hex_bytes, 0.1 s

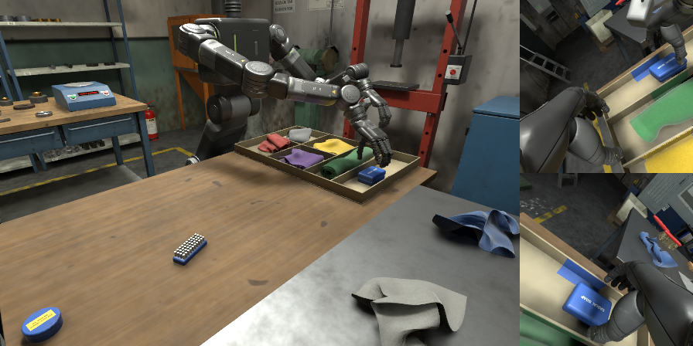R 373 390 944, 3 100 -3, 67 -4 -74, 77, tips 15 0 124, 21 92 125, 4 92 125, -13 93 122, -27 91 109. L 441 336 1179, -4 99 -12, -64 7 77, 60, tips 15 -9 125, 21 -84 126, 4 -85 125, -12 -85 122, -27 -87 109. Base. Camera 1272, -1 42 91, 100 2 0

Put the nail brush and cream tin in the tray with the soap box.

7C97F17F280080080033D80080080080080080080080080080080080080080080082C7FD8097FB7F87F25E4800800800800800800800800800800800800800800800800800800
